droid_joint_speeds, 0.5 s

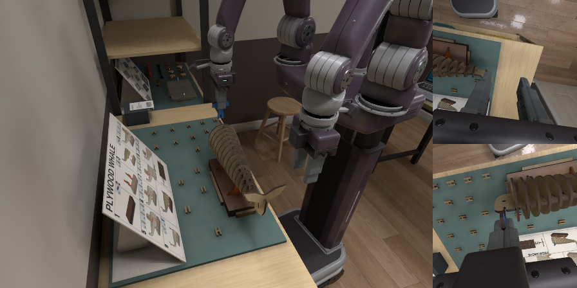R joints -5 13 27 116 0 24 -164, 370 -159 265, 0 0 -100, 18 98 0, 5. L joints 14 6 31 108 0 35 -24, 375 265 305, 0 0 -100, 18 98 0, 40. Torso joints 865. Base. Camera 743 583 708, -35 -73 -59, -90 44 -1

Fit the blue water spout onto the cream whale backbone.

[-0.01, 0.15, 0.10, -0.06, -0.03, -0.20, 0.04, 0.79, 0.00, 0.00, 0.00, 0.00, 0.00, 0.00, 0.00, 0.57, 0.000, 0.000, 0.000, 0.000]
